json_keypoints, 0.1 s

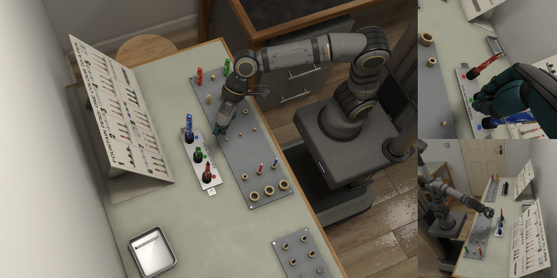R 477 -37 976, 0 0 -100, 82 57 0, 3, tips 13 30 105, 18 45 105, 3 48 105. Base. Camera 776 476 2148, -19 -39 -90, -92 38 3
{"arm": {"points": [477.6, -36.8, 1096.0, 467.7, -43.8, 976.0, 486.9, -30.4, 976.0], "thumb": [12.8, 30.3, 104.5], "index": [18.3, 44.9, 105.2], "middle": [3.1, 47.8, 105.0]}, "base": [0.0, 0.0, 0.000]}

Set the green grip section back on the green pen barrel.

{"arm": {"points": [494.9, -31.0, 1110.7, 487.8, -38.7, 990.7, 501.5, -24.1, 990.7], "thumb": [13.7, 40.6, 101.1], "index": [17.2, 39.7, 103.6], "middle": [3.6, 44.6, 103.9]}}
